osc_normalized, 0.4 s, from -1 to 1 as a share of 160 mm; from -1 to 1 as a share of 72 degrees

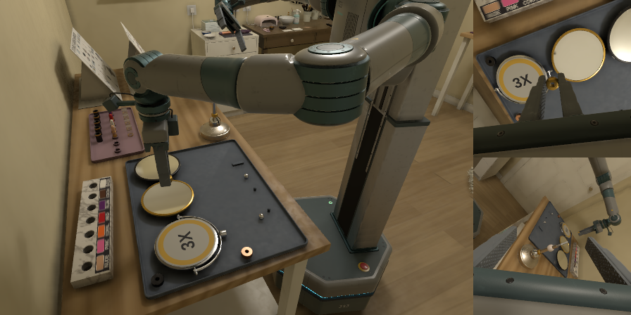R 435 -333 308, -10 94 -33, 61 32 72, 128. L 670 347 156, 1 0 -100, 7 -100 0, 22. Base. Camera 561 920 614, -9 -81 -58, -99 11 0

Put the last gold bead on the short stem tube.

[0.000, 0.000, 0.000, 0.000, 0.000, 0.000, -1.00, -0.153, -0.538, 0.144, 0.002, -0.003, -0.107, 1.00, 0.000, 0.000, 0.000]
